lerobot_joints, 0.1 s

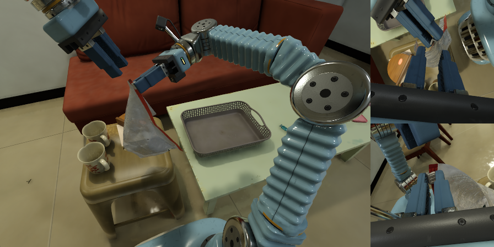R joints 25 15 38 89 45 90 108, 423 -65 828, -29 92 -27, 91 17 -38, 13. L joints -31 27 11 47 2 105 96, 432 -27 879, -7 -44 -90, -81 54 -20, 22. Torso joints 155. Camera 48 -31 1061, 65 -26 -71, -37 -93 0
{"right_j1.pos": 25.4, "right_j2.pos": 15.1, "right_j3.pos": 38.3, "right_j4.pos": 88.7, "right_j5.pos": 45.0, "right_j6.pos": 89.7, "right_j7.pos": 107.8, "right_grip.pos": 13, "left_j1.pos": -31.3, "left_j2.pos": 27.2, "left_j3.pos": 11.3, "left_j4.pos": 47.0, "left_j5.pos": 2.1, "left_j6.pos": 105.3, "left_j7.pos": 96.4, "left_grip.pos": 24, "t1.pos": 154.8}

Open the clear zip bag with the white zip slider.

{"right_j1.pos": 25.4, "right_j2.pos": 15.1, "right_j3.pos": 38.3, "right_j4.pos": 88.7, "right_j5.pos": 45.0, "right_j6.pos": 89.8, "right_j7.pos": 107.8, "right_grip.pos": 0, "left_j1.pos": -31.3, "left_j2.pos": 27.2, "left_j3.pos": 11.3, "left_j4.pos": 47.0, "left_j5.pos": 2.1, "left_j6.pos": 105.3, "left_j7.pos": 96.4, "left_grip.pos": 24, "t1.pos": 154.9}
